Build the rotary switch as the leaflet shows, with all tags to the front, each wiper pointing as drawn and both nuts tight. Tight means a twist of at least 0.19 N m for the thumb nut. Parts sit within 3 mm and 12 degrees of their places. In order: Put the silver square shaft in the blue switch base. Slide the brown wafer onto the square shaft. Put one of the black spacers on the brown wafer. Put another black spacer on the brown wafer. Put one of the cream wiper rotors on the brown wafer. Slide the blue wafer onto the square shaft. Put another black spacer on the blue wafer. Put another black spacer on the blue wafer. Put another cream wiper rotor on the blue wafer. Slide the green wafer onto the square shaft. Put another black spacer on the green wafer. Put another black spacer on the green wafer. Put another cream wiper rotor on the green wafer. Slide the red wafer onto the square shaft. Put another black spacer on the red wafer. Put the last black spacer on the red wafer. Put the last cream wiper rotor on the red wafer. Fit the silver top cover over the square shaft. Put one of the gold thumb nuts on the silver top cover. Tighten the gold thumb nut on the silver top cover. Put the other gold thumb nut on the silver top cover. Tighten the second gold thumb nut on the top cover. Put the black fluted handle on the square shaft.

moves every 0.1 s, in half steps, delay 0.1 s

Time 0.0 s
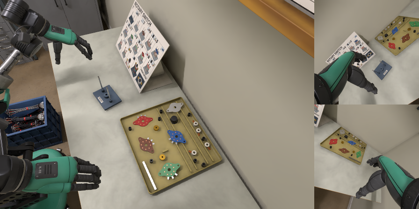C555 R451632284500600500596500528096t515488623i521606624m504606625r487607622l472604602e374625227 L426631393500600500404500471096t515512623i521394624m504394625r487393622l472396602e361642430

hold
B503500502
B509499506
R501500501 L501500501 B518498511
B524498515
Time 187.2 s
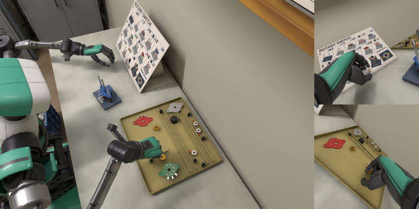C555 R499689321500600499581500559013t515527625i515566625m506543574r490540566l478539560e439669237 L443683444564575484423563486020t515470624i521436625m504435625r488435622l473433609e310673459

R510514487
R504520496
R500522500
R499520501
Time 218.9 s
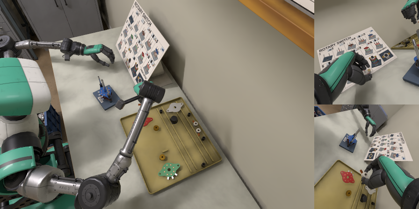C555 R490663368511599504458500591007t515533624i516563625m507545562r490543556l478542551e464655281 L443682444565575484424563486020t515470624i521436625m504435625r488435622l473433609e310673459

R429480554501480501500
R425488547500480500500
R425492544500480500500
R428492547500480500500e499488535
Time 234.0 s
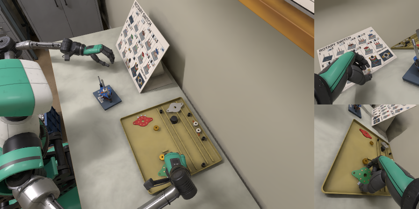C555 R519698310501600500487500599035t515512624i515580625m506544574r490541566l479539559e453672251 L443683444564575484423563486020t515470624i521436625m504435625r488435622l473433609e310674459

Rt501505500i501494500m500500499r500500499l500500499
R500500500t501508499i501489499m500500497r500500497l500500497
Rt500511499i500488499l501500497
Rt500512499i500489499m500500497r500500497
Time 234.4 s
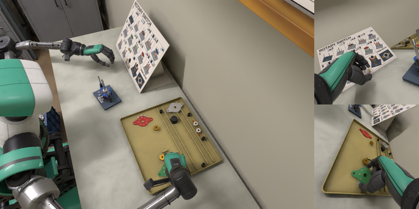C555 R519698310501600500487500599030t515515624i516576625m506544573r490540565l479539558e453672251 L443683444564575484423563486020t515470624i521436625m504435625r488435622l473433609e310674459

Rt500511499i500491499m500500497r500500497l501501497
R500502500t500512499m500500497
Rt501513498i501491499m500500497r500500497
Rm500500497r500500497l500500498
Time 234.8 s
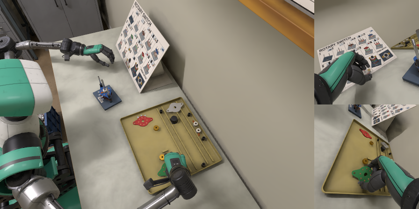C555 R519698310501600500487500599024t515518624i515570625m506544569r490540561l479540555e453672251 L443683444564575484424563486020t515470624i521436625m504435625r488435622l473433609e310674459

Rt501513498m500500497l500500498
hold
R500502500m500500497r500501498l500501499
R500496500
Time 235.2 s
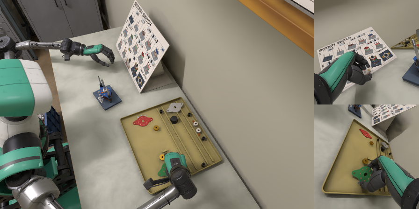C555 R519698310501600500487500599023t515519624i515570625m506544566r490540558l479540553e453672252 L443683444564575484424563486020t515470624i521436625m504435625r488435622l473433609e310674459

R500490500
R500486500t501511498i501490498m500501499r499501499l500501499
R500478500t500510498
R499470499i501494499r499501499
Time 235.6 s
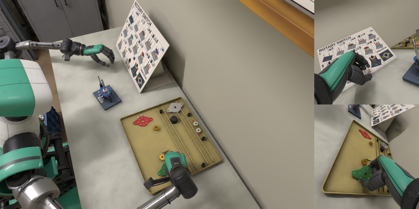C555 R519696310501600500487500599010t516528623i516563624m506544563r490541557l479541552e454671252 L443683444564575484423563486020t515470624i521436625m504435625r488435622l473433609e310674459

R497472500t500505499i500496499r500501499
Ri500496500r500501499
R500500500t499494503i498506503m500499511r500498510l501497509
Rt499497503i499504503r500498510
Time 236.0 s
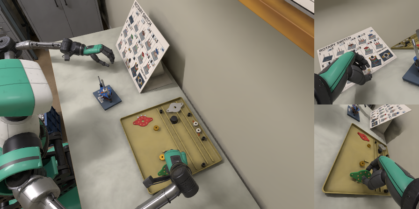C555 R518691310501600500487500599001t516535622i516557623m507545563r490542556l478542551e454670253 L443683444564575484424563486020t515470624i521436625m504435625r488435622l473433609e310674459

Rt500499502i500501501
Rt500505500i501495500
Rt500506500i501494500
Rt500505500
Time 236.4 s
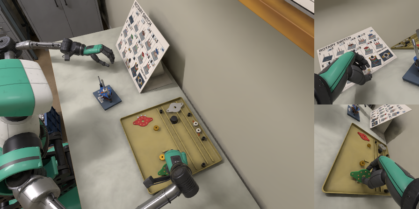C555 R519692310501600500487500599002t515534624i516559625m507544574r490540566l479539560e454670253 L443683444564575484424563486020t515470624i521436625m504435625r488435622l473433609e310674459

Rt500504500i500495500
Rt500501500i500497500
R500500500499500499500t500494500i499507499
R500500500496500499500t500493500i499509499
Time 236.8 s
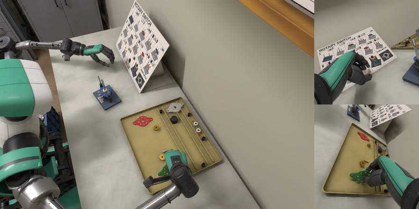C555 R518691310501600500487500599000t515536625i516555626m507544574r490540566l479539560e454670253 L443683444564575484424563486020t515470624i521436625m504435625r488435622l473433609e310674459

R499500501490498499500t500493499i499510498
R497496503487498499500t500497500i500504500
R499494504484496496500t500501500i500500501
R497494506482496496500i500498501
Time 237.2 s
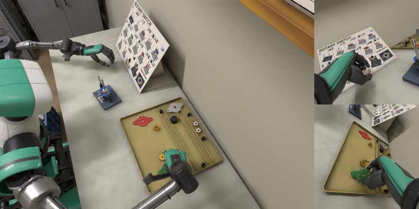C555 R518692310502600494487506599010t515530624i515564624m507544574r490540566l479539560e455670254 L443683444564575484423563486020t515470624i521436625m504435625r488435622l473433609e310674459

R497496506480496498500
R496496504480496498500
R497496506479496496500
R499498504479496496500
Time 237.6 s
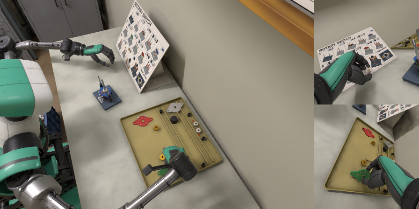C555 R518691310505598479484521596007t515531624i515563626m507544574r490540566l479539560e457667258 L443683444564575484423563486020t515470624i521436625m504435625r488435622l473433609e310674459

R497496506479496496500
R497496503482496496500
R496496504480496498500
R497498503480496498500
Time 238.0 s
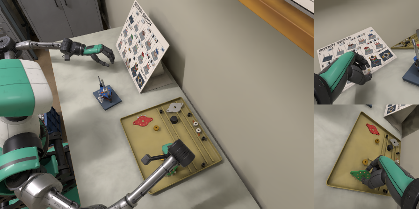C555 R518690311507594467482534592007t515532624i515563626m507544574r490540566l479539560e459666261 L443683444564575484423563486020t515470624i521436625m504435625r488435622l473433609e310674459

R497498503482496496500
R497496503484498496500
R497496503486498498500
hold
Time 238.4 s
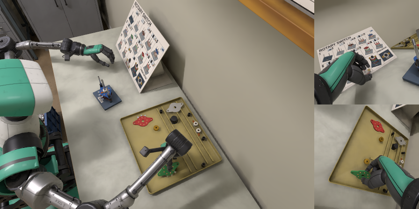C555 R517689311510589455481546587007t515532624i515563626m507544574r490540566l479539560e460665264 L443683444564575484423563486020t515470624i521436625m504435625r488435622l473433609e310674459

R500500500496500499500
hold
hold
Rt500501500i500498500
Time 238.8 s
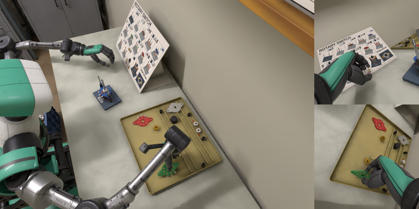C555 R517689311511587451481550584007t515532624i515563626m507544574r490540566l479539560e461664265 L443683444564575484423563486020t515470624i521436625m504435625r488435622l473433609e310674459

Rt500505500i501495500
Ri501495500
Rt500505500i501494500
Rt500505500i500494500
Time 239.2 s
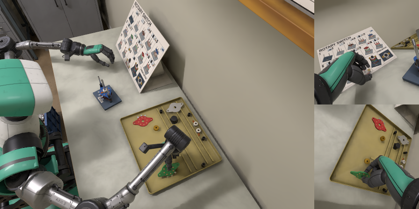C555 R517689311511587451481550584000t515536625i516558626m507544574r490540566l479539560e461664265 L443683444564575484423563486020t515470624i521436625m504435625r488435622l473433609e310674459

Rt500505500i500494500
Rt500505500i501495500
Rt500503499i501496499
Rt500507497i501492497m500500499r500500499l500501498
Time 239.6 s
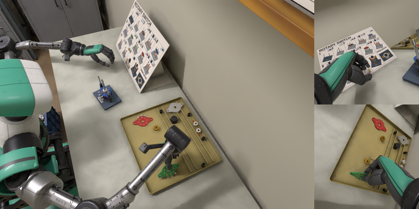C555 R517689311511587451481550585000t515539625i516555626m507544574r490540566l479539560e461664265 L443683444564575484423563486020t515470624i521436625m504435625r488435622l473433609e310674459

Rt501511495i502488495m500500497r500500497l500500497
Rt501512495i502488495
Rm500500497r500500497l501500497
R499496499m500500497r500500497
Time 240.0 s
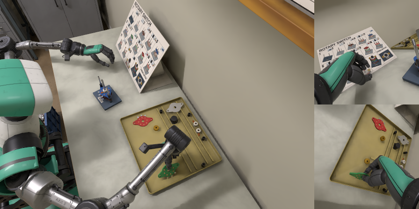C555 R517689311511587451481550585000t515539624i517553626m507544571r490540563l479539557e461664265 L443683444564575484423563486020t515470624i521436625m504435625r488435622l473433609e310674459

R499492499i502488496m500500497l501501497
R500486500m500500497r500500497
R500478503
R500472503t502512496m500500497r500501497l500500498
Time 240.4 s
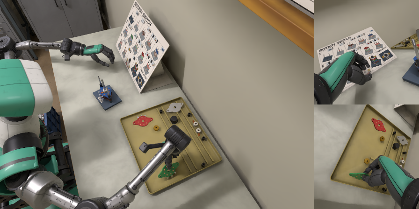C555 R517687311511587451481550585000t515540624i518553626m507544567r490540560l480540554e461664266 L443683444564575484423563486020t515470624i521436625m504435625r488435622l473433609e310674459

R497468500e500480508
R497476497
R499486499i501488495m500501497r500501498l500501499
hold
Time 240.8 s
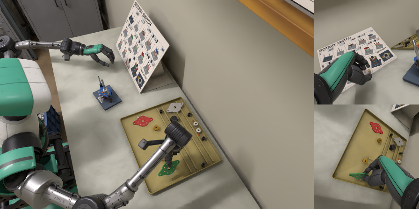C555 R517682311511587452481550585000t515540624i518553626m507544565r490541558l479540552e461660267 L443683444564575484424563486020t515470624i521436625m504435625r488435622l473433609e310673459

hold
Rr500501499l500501499
hold
hold
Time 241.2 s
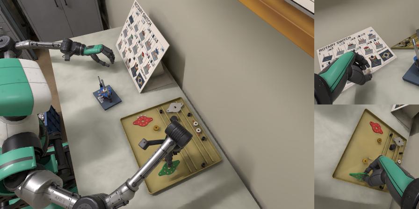C555 R517682311511587451481550585000t515539624i517553626m507545563r490542556l479541551e461661267 L443683444564575484423563486020t515470624i521436625m504435625r488435622l473433609e310673459

R499498499
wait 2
R500496503500504500500
R503496508500508500500t503512497
R506494514501514499500
